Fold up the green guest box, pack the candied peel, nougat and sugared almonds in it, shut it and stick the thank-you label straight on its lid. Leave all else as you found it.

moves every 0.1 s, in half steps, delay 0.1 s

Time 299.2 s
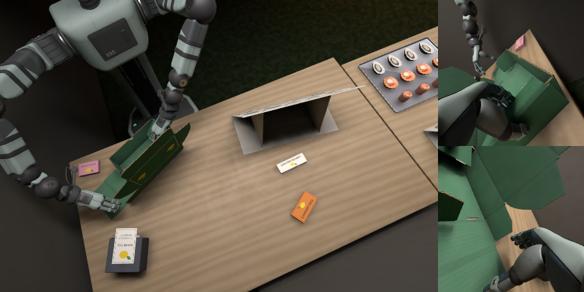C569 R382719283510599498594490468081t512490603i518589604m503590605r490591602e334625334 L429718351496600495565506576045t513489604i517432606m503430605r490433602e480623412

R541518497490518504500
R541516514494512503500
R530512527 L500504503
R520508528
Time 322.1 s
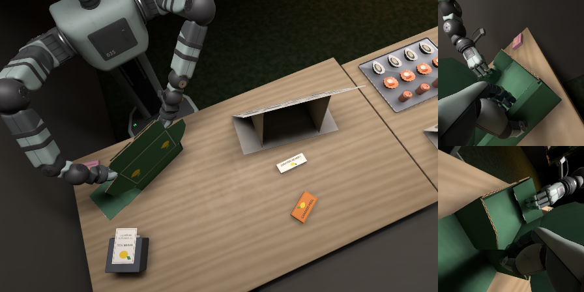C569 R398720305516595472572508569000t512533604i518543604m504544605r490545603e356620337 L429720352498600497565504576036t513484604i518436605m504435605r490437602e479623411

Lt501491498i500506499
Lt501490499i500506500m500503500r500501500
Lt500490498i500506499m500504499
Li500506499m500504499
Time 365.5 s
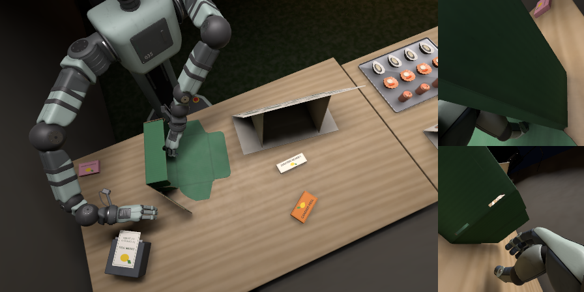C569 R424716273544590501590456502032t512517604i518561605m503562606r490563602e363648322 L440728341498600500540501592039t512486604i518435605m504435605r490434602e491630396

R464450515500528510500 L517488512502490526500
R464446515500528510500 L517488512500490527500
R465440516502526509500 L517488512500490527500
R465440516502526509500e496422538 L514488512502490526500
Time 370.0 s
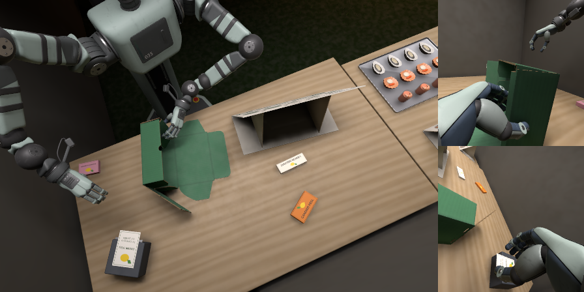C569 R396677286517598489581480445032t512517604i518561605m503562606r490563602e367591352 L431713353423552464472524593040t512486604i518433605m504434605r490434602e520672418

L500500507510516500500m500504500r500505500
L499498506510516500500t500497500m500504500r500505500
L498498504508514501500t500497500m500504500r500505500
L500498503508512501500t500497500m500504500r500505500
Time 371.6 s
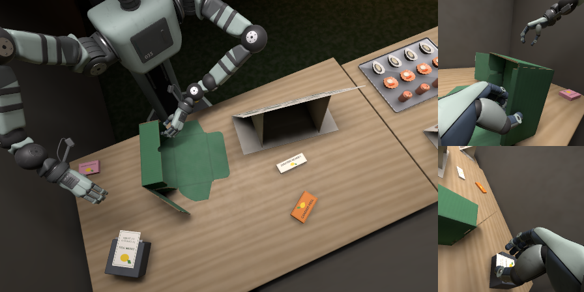C569 R396677286517598489581480445032t512517604i518561605m503562606r490563602e367591352 L431713354418554482487513598012t513469602i518443604m504447604r490445602e522661417

Lt501490496i500506499m500506498
Lt501489496i500507499m500507498r500503500
Lt502488496i500507499m500508498
Lt502488496m500508497r500502500
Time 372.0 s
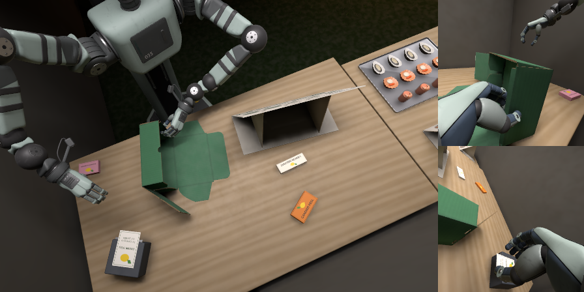C569 R396677286517598489581480445032t512517604i518561605m503562606r490563602e367591352 L431713354418554482487513598006t512466602i518446604m503449604r490448602e522661417

Lt502487495i499507498m501509497r500502500
Lt502486494i499508497m501510496r500503500
hold
hold
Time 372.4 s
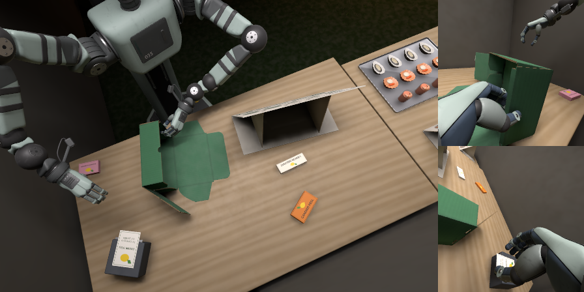C569 R396677286517598489581480445032t512517604i518561605m503562606r490563602e367591352 L431713354418554482487513598005t512466602i517447604m504450605r490450602e522661417

Lt503482492i500509497m500511495r500504499
Lt503480491i500510497r500504498
Lt504479490i500511496m500512494
Lt504478489i500512496m501513494r500504498
Lt504477488i500513495
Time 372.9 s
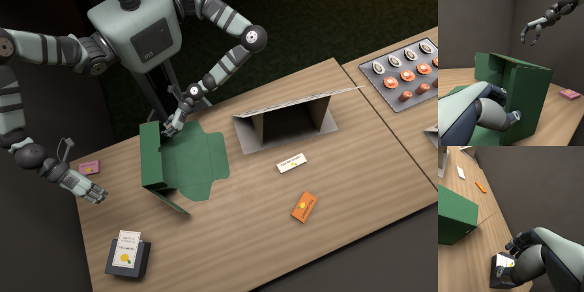C569 R396677286517598489581480445032t512517604i518561605m503562606r490563602e367591352 L431713354418554482487513598004t512465602i517448604m503450605r490452602e522661417

Lt504476487m501514493
Lt504475487i499513495
L500498503499500498500t504474486i499514495
L494496502501500494500
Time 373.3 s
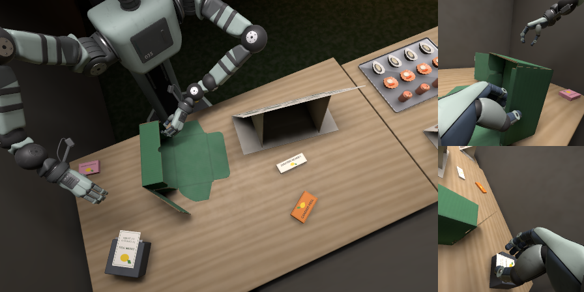C569 R396677286517598489581480445032t512517604i518561605m503562606r490563602e367591352 L431713354418554482487513598003t513466602i518449604m503451605r489452602e522661417

L490492500503500488500e492480486
L484488499503500480500
L480486500504500475500
L477484500504500472500
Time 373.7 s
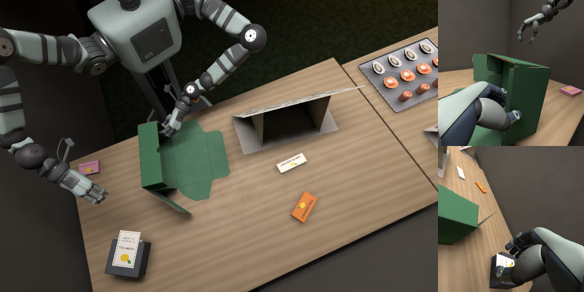C569 R396677286517598489581480445032t512517604i518561605m503562606r490563602e367591352 L429712354422560483488513598003t513465603i518449604m502451605r489452601e520657414

L477486500504500472500
L477488500505500474500
L476488498505502474500i499514494m502514492r501504499
L476488498504502472500
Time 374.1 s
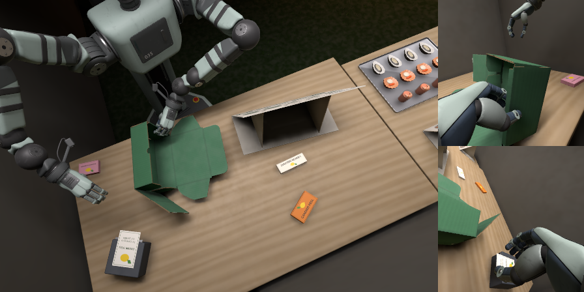C569 R396677286517598489581480445032t512517604i518561605m503562606r490563602e367591352 L424710353436575485491512599003t513465603i518449604m502451605r489452601e512644406

L476490498502502473500
L479492498502502473500
L482494499504504472500
L484496499504504472500
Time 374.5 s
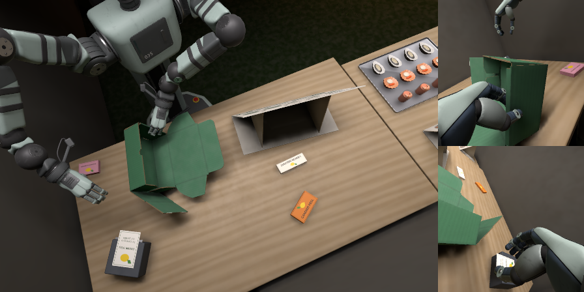C569 R396677286517598489581480445032t512517604i518561605m503562606r490563602e367591352 L420709352451586488495511599003t515466603i518449604m508451605r490454601e500633399

L486496498502504473500
L486496498502506473500t500474486m497515492
L486498498502506476500
L489500498502506479500
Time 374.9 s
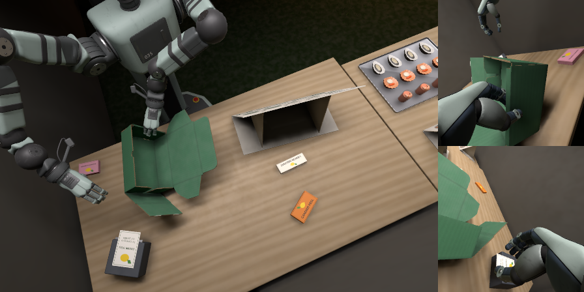C569 R396677286517598489581480445032t512517604i518561605m503562606r490563602e367591352 L417708351469595491501509600003t515466603i518449604m506452605r490454601e486625395

L493498500501504484500m503513493r500503499
L498498501501502492500
hold
hold
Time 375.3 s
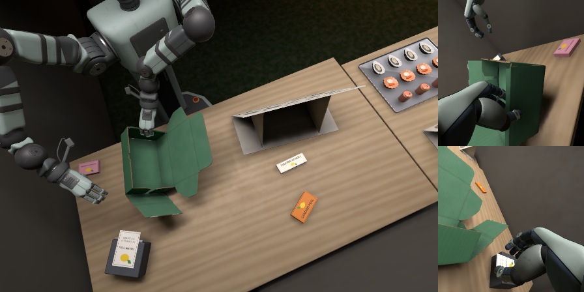C569 R396677286517598489581480445032t512517604i518561605m503562606r490563602e367591352 L415709351479598493505508600002t514466603i517449604m500453604r490455601e479622394

hold
L491500502
L484502499500502500500
L479504498e491518492
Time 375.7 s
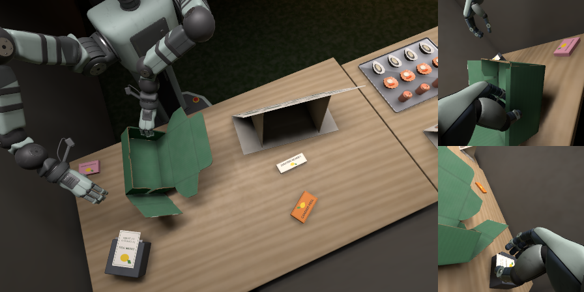C569 R396677286517598489581480445032t512517604i518561605m503562606r490563602e367591352 L415709351480598493505508600002t514466603i517449604m500453604r490455601e479623394

L480504500499504498500t500474485m504513492e494526489
L480506500499506498500
L483510500500508500500e500524493
L484512502500510500500t499474486
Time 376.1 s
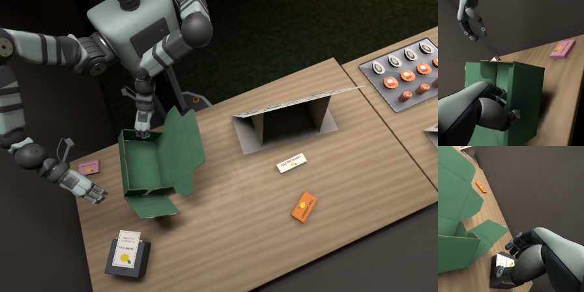C569 R396677286517598489581480445032t512517604i518561605m503562606r490563602e367591352 L411710350480598494508508599002t514466603i517448604m501454604r490456601e477626392

L485512504500510500500
L491512504
Lt497475486i500516493r500499500
hold
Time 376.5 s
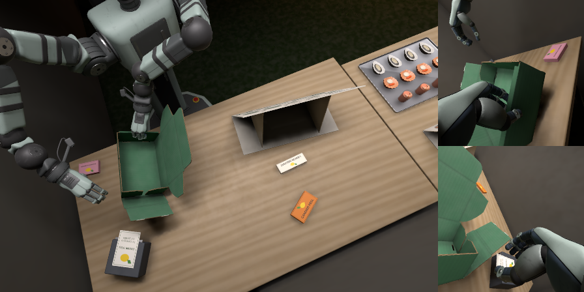C569 R396677286517598489581480445032t512517604i518561605m503562606r490563602e367591353 L408711349479598494514509599001t515465603i517448604m501454603r490457601e477629392

hold
Lr500501500e508516497
Le515530494
Le520538493
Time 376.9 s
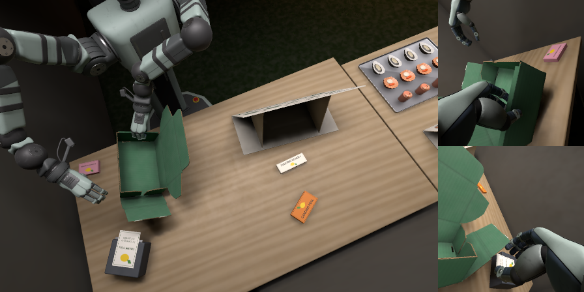C569 R396677286517598489581480445032t512517604i518561605m503562606r490563602e367591353 L407711349480598494514509599002t515465603i517448604m501454603r490456601e477629392

L504508505502502499500t496475487e515536494
L506506505502504493500e506526495
L508506504505504486500m504513493r500499500
L512508503504506479500
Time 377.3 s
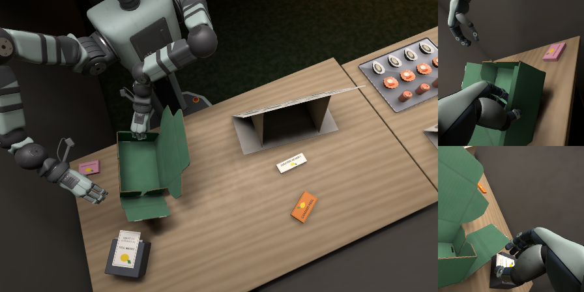C569 R396677286517598489581480445032t512517604i518561605m503562606r490563602e367590352 L408711349480598495515508599002t514465603i517448604m501454603r489456601e480635391

L517508502505510476500t495475486i500516494r501500500e480496497
L523512500504512475500t494475486r501501500e490510497
L530516500504514475500e495516496
L536520501504516475500
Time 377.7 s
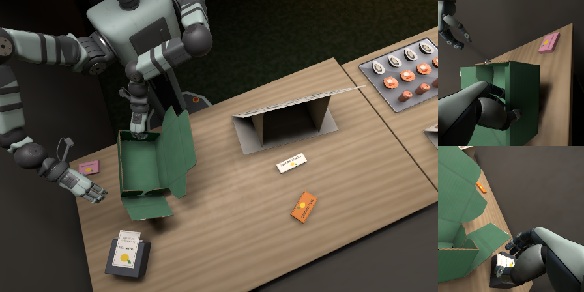C569 R396677286517598489581480445032t512517604i518561605m503562606r490563602e367591352 L409710350493600498521503598001t515465603i518448604m501455603r490456601e477634390

L533516500503516478500
L535512504502516476500
L536512505502518479500
L542512506500518483500
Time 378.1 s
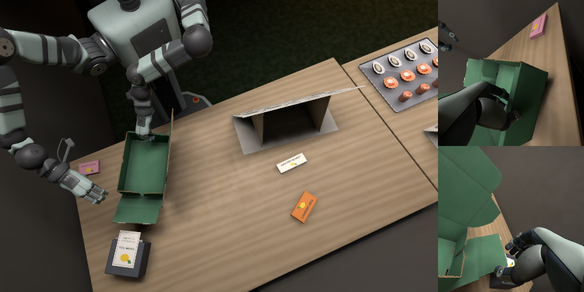C569 R396677286517598489581480445032t512517604i518561605m503562606r490563602e367591353 L418714349513599500533495594002t513466603i518449604m501454603r490456601e476634390

L548512507499518486500
L549510508498520487500
L549510508499520488500
L549508506500518493500t495473485i498513494m504514492r500502499e552506513
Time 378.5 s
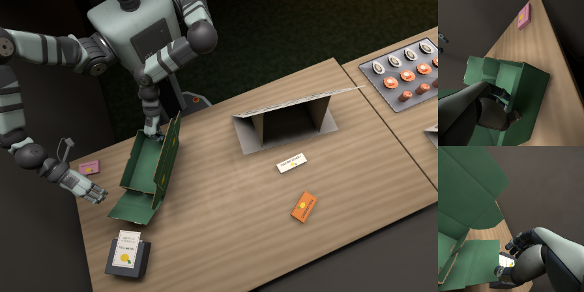C569 R396677286517598489581480445032t512517604i518561605m503562606r490563602e367591353 L426716350524597498543491590002t513467603i518449604m501454603r490456601e481632392

L548504504500518500500
L551502504501518504500
L552500506501518504500m503513493e560492530
L552500506502518503500
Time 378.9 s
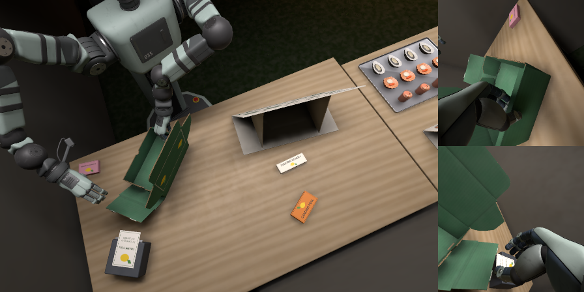C569 R396677286517598489581480445032t512517604i518561605m503562606r490563602e367590352 L438717350526596493557490582002t512467603i516450604m502454604r490456601e494632396

L549500506502518503500
L550498503500516503500
L552498503500516503500i501512495m504514492r501503499
L552500503501518502500
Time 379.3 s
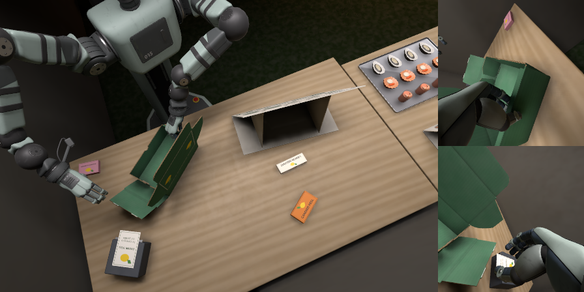C569 R396677286517598489581480445032t512517604i518561605m503562606r490563602e367591352 L447717351524597491566490574002t511467603i516450604m501454604r490456601e505631403

L554502505501518502500
L551502504501516502500m503513493r500503498
L549500506501516502500
L539500506501512502500
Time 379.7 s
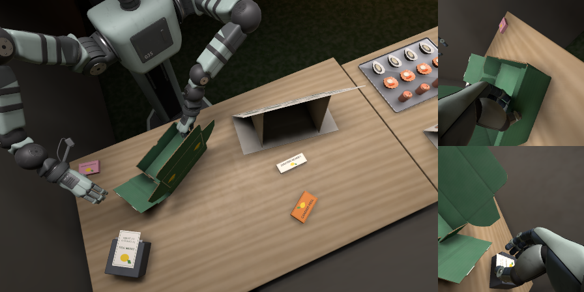C569 R396677286517598489581480445032t512517604i518561605m503562606r490563602e367591352 L459717351522597488576491564003t512467603i516450604m501454604r490456601e514631410

L528500504501508502500
hold
hold
hold
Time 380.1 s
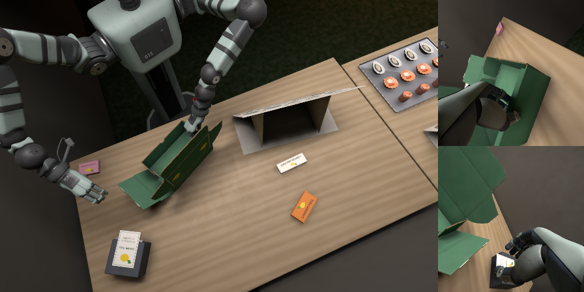C569 R396677286517598489581480445032t512517604i518561605m503562606r490563602e367591352 L465717352520597487581491559003t511467603i516449604m500454604r489456600e518631414

R508502514500492500500t500502500i500498500m500497500r500498500e515502494 Lt497482491i500508497m503510495r500502499
R517504530500484500500t500504500i500495500m500494500r500495500e528504491 L501500502500500503500t499496498i500502499m501502499r500501500
R526508545499478498500t500504500e540504487 L504502499502498509500t500501500i500499500m500499500r500499500
R532512553499474498500t500504500i500495500m500494500r500495500 L506506498504494512500
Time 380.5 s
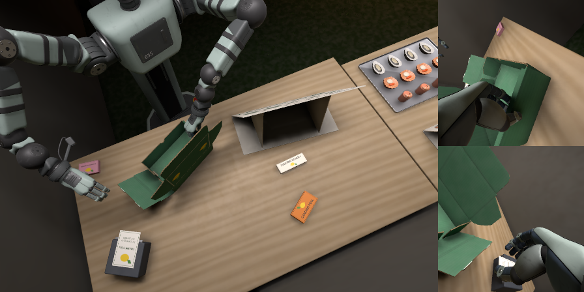C569 R398678288518598490584480449029t513518604i518560605m503559606r490561602e370591351 L465717351520597487581492559004t511468604i516449604m501454604r489456600e518632414

R536514558499472498500t500504500i500495500m500494500r500495500 L508508494505490514500i500499500m500499500r500498500
R535514556499470498500i500495500m500494500r500495500 L508508494505490514500t499500500i500499500m500499500
R532516556502470499500t500504500i500495500m500494500r500495500 L506506495504490515500i500498500r500498500
R532516556502470499500t500504500i500495500m500494500r500495500e519506488 L506508495504490515500t500500499m499499499r500498500
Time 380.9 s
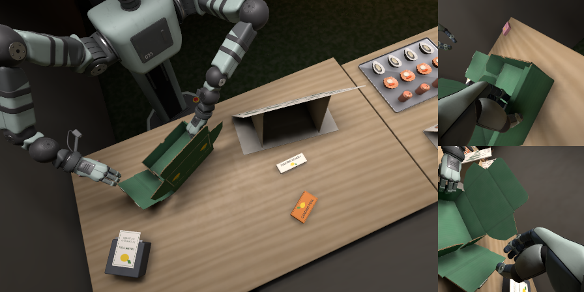C569 R405681300520598493592478467018t513523604i518553605m503552606r490555602e374591350 L466719350511599491578497563009t512471604i516448604m500451604r489454601e520635416

R534514555500470500500t500504500i500495500m500494500r500495500 L506508495505490514500t500499499
R533512550499472498500t500504500i500495500m500494500r500495500 L506506495504490512500i500501500e510526507
R521508534500482497500t500504500i500494500m500495499r500495500 L504504499502494509500t499497499i500502500
Rt500504500i500494500r500495500 Lt501501500i501498501m502499501r501497501
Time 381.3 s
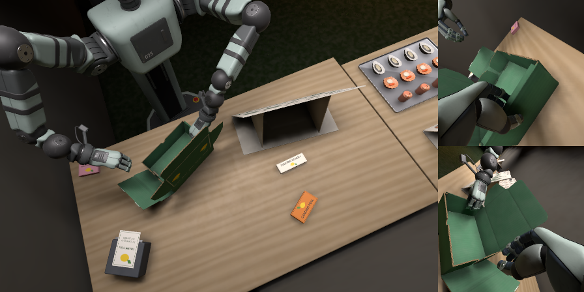C569 R412684311522598497597478488007t513527604i518548606m503545606r490549602e378592349 L467720349502600495573502568012t512472604i516446604m500450603r489452601e522639417

Rt500504500r500495500 Li501500501m504498502
Rt500505500m500499500 Lt502495499i501500500m504499501r501498501
Rt500505500 Lt502486496i500506498m502503499r500501500
Rt500505500 Lt502480493i500509497m501506497
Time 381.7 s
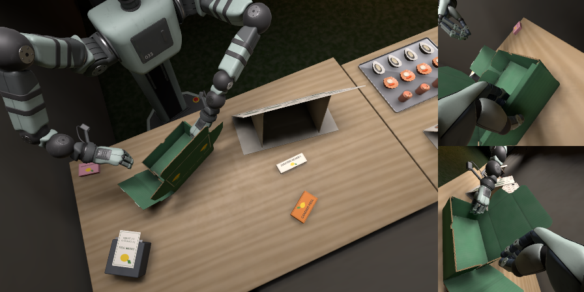C569 R412685312523597499597477491000t513532604i518542606m503542605r490543602e378592349 L467720349500600495572503569014t512473604i517446605m503447605r490449602e523641418

R503500508500498500500t500503499i500497499m500499500 Lt501485495i500508498
R516504528500486500500t500507497i499495498m500498499 Lt501491497m500506498r500502500
R528508547500476500500t501509497i499494498 Lt501494498i500506498
R535510556500472500500t501512495i499493497m500497498 Lt501495498i500505498m500505498
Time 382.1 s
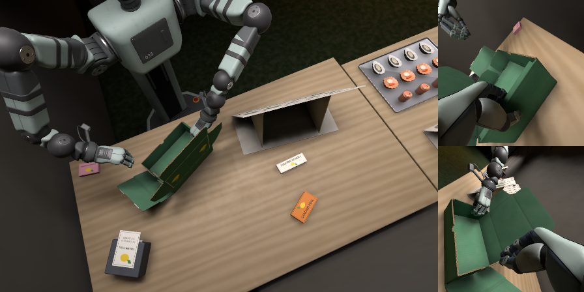C569 R414685314523597500597477495000t513534604i518542605m503541605r490542602e379592349 L467721349500600495572503569005t513466602i517448604m503449604r489450602e523641418

R536512558499470498500t502511496 Lt501494498m500505498r500502499
R538514557499470498500 Li500504499
R538516554500470497500 Lm500504499
R544520552503470498500
